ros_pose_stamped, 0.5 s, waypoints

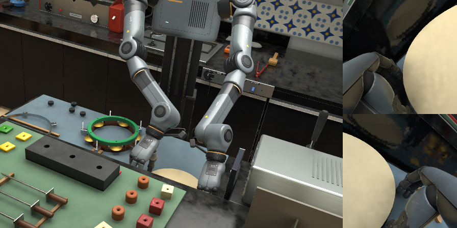R 660 -39 31, 1 -1 -100, 88 -48 1, 56, tips 17 10 124, 27 83 125, 6 83 125, -13 40 67. L 741 181 32, 6 16 -98, -98 21 -2, 56, tips 17 -11 123, 27 -83 125, 6 -83 125, -13 -40 67. Base. Camera 1632 66 815, -88 -4 -48, -12 98 14
right_pose: {position: {x: 0.6604, y: -0.0394, z: 0.0315}, orientation: {x: 0.860, y: 0.510, z: 0.001, w: 0.004}}
right_gripper: {position: 0.0559}
right_thumb: {thumb_x: 0.0168, thumb_y: 0.0105, thumb_z: 0.1236}
right_index: {index_x: 0.0268, index_y: 0.0825, index_z: 0.1247}
right_middle: {middle_x: 0.0056, middle_y: 0.0832, middle_z: 0.1247}
right_ring: {ring_x: -0.0131, ring_y: 0.0402, ring_z: 0.0666}
left_pose: {position: {x: 0.7407, y: 0.1806, z: 0.0320}, orientation: {x: -0.628, y: 0.774, z: 0.046, w: 0.073}}
left_gripper: {position: 0.0558}
left_thumb: {thumb_x: 0.0167, thumb_y: -0.0106, thumb_z: 0.1232}
left_index: {index_x: 0.0268, index_y: -0.0829, index_z: 0.1247}
left_middle: {middle_x: 0.0056, middle_y: -0.0827, middle_z: 0.1246}
left_ring: {ring_x: -0.0131, ring_y: -0.0403, ring_z: 0.0669}
base: {forward: 0.0000, left: 0.0000, turn_left: 0.000}

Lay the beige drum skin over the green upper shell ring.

right_pose: {position: {x: 0.6630, y: -0.0329, z: 0.0268}, orientation: {x: 0.860, y: 0.510, z: 0.002, w: 0.004}}
right_gripper: {position: 0.0555}
right_thumb: {thumb_x: 0.0168, thumb_y: 0.0111, thumb_z: 0.1238}
right_index: {index_x: 0.0270, index_y: 0.0821, index_z: 0.1251}
right_ring: {ring_x: -0.0134, ring_y: 0.0408, ring_z: 0.0658}
left_pose: {position: {x: 0.7384, y: 0.1730, z: 0.0280}, orientation: {x: -0.624, y: 0.776, z: 0.044, w: 0.079}}
left_gripper: {position: 0.0561}
left_thumb: {thumb_x: 0.0168, thumb_y: -0.0102, thumb_z: 0.1236}
left_index: {index_x: 0.0263, index_y: -0.0831, index_z: 0.1247}
left_ring: {ring_x: -0.0133, ring_y: -0.0406, ring_z: 0.0662}
base: {forward: 0.0001, left: -0.0001, turn_left: 0.000}
